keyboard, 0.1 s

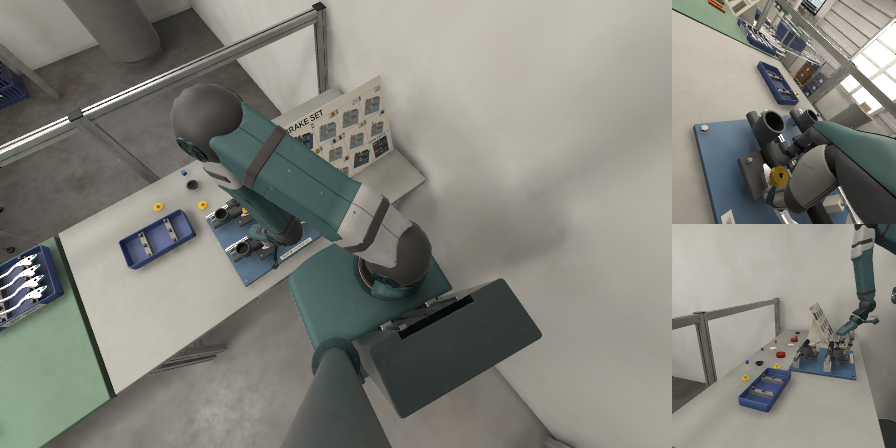R -230 840 271, 0 100 0, -90 0 44, 22, tips 15 21 125, 16 73 126, 6 43 74. Base. Head -25 68. Camera 934, 0 93 37, 100 0 0

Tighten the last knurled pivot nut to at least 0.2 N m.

> a2 s2 x1 thumb 0 3 0 index -1 -3 0
